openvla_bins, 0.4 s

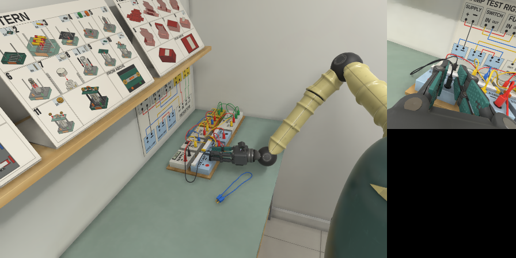R 99 113 1270, -97 -3 25, 23 -50 83, 22. Base. Camera 1647, -6 -86 -51

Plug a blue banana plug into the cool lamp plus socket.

162 111 107 124 138 112 69 128 128 128
